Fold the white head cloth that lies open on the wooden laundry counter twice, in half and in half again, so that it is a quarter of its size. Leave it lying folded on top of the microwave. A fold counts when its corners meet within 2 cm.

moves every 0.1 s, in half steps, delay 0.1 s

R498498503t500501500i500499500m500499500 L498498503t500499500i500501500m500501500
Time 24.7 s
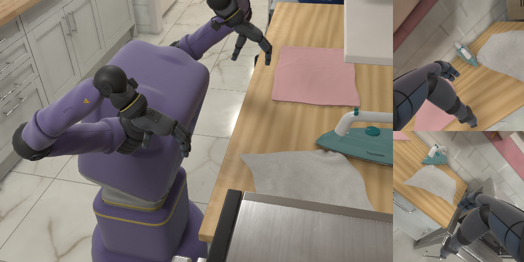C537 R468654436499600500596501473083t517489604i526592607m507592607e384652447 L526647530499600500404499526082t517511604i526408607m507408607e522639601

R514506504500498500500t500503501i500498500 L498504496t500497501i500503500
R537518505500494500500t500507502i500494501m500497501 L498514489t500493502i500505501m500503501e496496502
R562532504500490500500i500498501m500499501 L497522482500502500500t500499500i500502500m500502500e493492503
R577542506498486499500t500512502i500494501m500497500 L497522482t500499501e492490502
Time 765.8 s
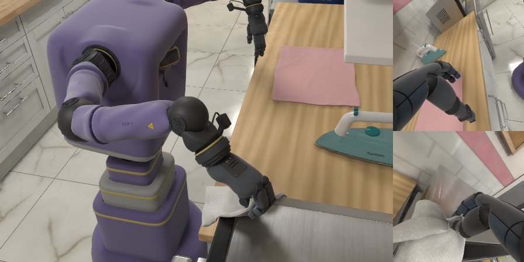C537 R513643375512599491577485438000t517534604i526548605m507548605e427624428 L536671598497599510471489595075t517505606i526414607m507414607e503643680

R509496501500490500500
hold
hold
hold
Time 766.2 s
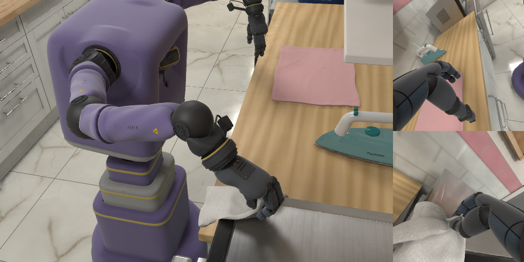C537 R515643375512599492581485443000t517534604i526548605m507548605e429623428 L536671598497599510471489595075t517505606i526414607m507414607e503643680

hold
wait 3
R500498496496512495500
R504498486494524491500
R505498482493526493500
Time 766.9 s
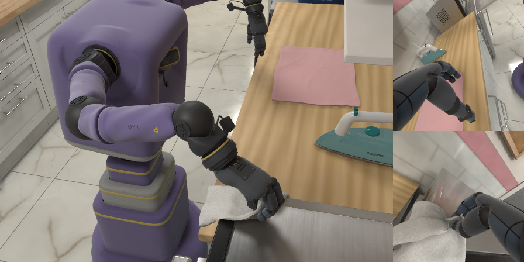C537 R515643374514598489577483438000t517534604i526548605m507548605e429624428 L536671598497599510471489595075t517505606i526414607m507414607e503643680

R506498483493526493500
R506498483491528492500
R504498483489528491500
R502500485491524492500
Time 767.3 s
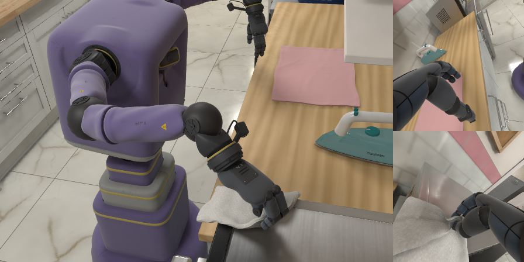C537 R517643369516597480561474425000t517534604i526548605m507548605e429624428 L536671598497599510471489595075t517505606i526414607m507414607e503643680

R503498488493518493500
R502498494495510497500
hold
R498498503498500499500
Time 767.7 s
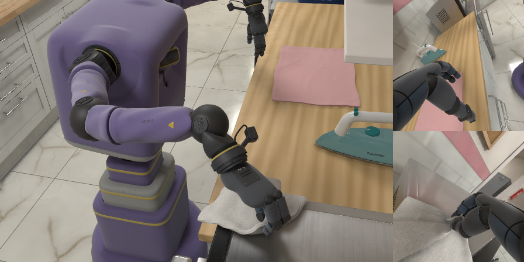C537 R518643367517595473552468420000t517534604i526548605m507548605e431624428 L536671598497599510471489595075t517505606i526414607m507414607e503643680

R498496503
hold
hold
R498498503
R498502503
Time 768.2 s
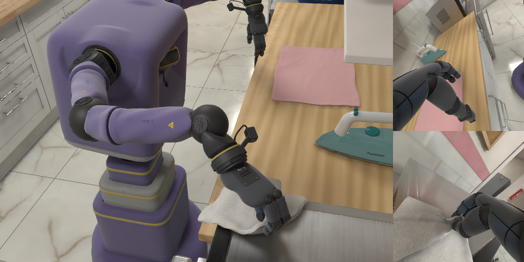C537 R518643367518595473552468421000t517534604i526548605m507548605e430624428 L536671598497599510471489595075t517505606i526414607m507414607e503643680

R497502501
R497502501
R497502501
R497504501m500496499
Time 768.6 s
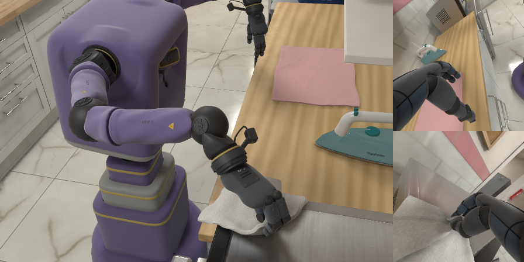C537 R518644367518595473552468421000t517535604i526548605m507548606e430625428 L536671598497599510471489595075t517505606i526414607m507414607e503643680

R497506501
R497498501
R497496501
hold
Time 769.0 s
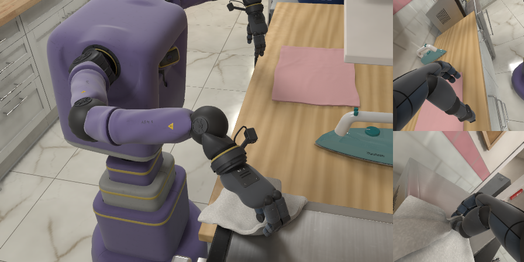C537 R518644367518595473552468421000t517535604i526548606m507548606e430625428 L536671598497599510471489595075t517505606i526414607m507414607e503643680

hold
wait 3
R496498502495500497500
R496498502488500492500
R495498504485500490500
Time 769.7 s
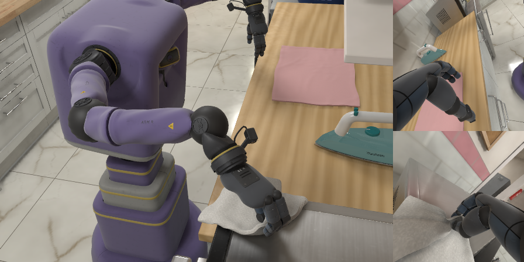C537 R518644367519594471551465422000t517535604i526548606m507548606e428626427 L536671598497599510471489595075t517505606i526414607m507414607e503643680

R497498505488500490500
R498498503493500493500
hold
hold
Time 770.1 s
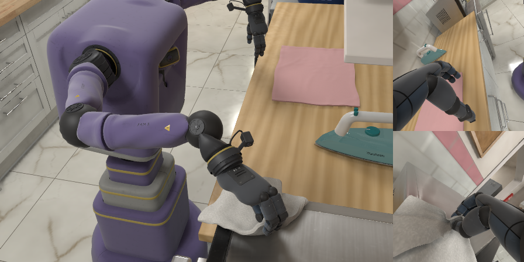C537 R518644367524590464549456425000t517535604i526548606m507548606e425627427 L536671598497599510471489595075t517505606i526414607m507414607e503643680

hold
R496500502
R497500501
R504498493496500500500t501506498i500495498m500498499
R511496486494500498500t500497501i500502500m500504501
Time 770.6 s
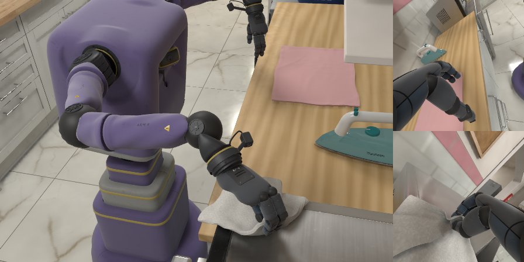C537 R518644367525590463549456425000t517535604i526548606m507548606e425627427 L536671598497599510471489595075t517505606i526414607m507414607e503643680

R512494484494502498500t499491502i500507501m500507501
R510494485495502497500t499489502i500508501m500508501
R507494485495502497500t500486501i500509500m500509500
R507494485495502497500t500488500i500505500m500505500
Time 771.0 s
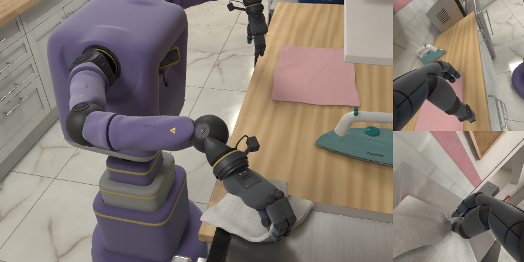C537 R520643363525588460548452426008t517530605i526553607m507553607e428627427 L536671598497599510471489595075t517505606i526414607m507414607e503643680

R508496484495504497500t500484500i500507500m500507500
R509496482495504497500t500487500i500504500m500504500
R508496484t500483499i500508500m500508500
R508498484497502498500i500505500m500505500
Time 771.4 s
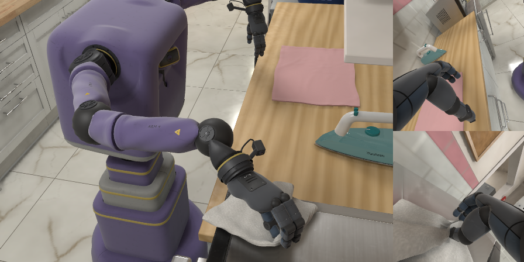C537 R523642360527586456545449427028t517517605i526561607m507561607e432627428 L536671598497599510471489595075t517505606i526414607m507414607e503643680

R507498481495504497500t500483499i500508500m500508500
R507498481495504497500t500484499i500508500m500508500
R507498481495504497500t500484499i500509500m500509500
R507502481495502497500t501488499
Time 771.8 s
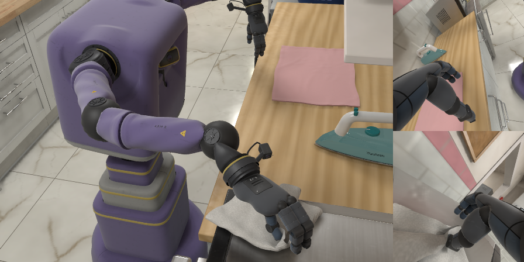C537 R525640356527584453542445428053t516502604i526571607m507571607e438626430 L536671598497599510471489595075t517505606i526414607m507414607e503643680

Rt501492499
R500508493t501496500
Rt501498500
Rt501500500
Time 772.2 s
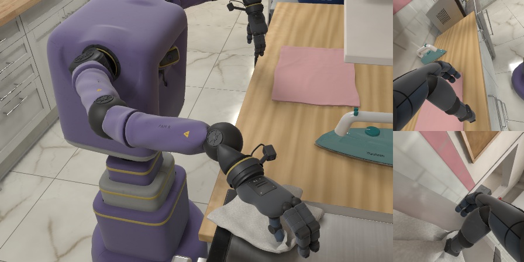C537 R526639354528583452542444428063t516497604i526575607m507575607e440626431 L536671598497599510471489595075t517505606i526414607m507414607e503643680

Rt501501500
Rt501502500
Rt501502500
Rt501502500
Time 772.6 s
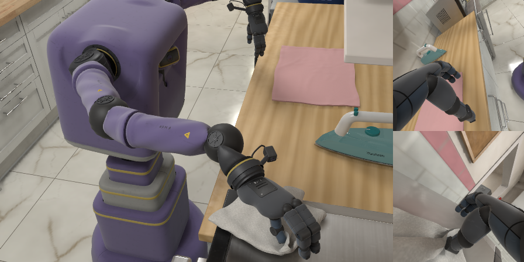C537 R526639354528583452542444428058t517502604i526575607m507575607e440626431 L536671598497599510471489595075t517505606i526414607m507414607e503643680

Rt501501500
hold
Rt500499500
Rt499499500
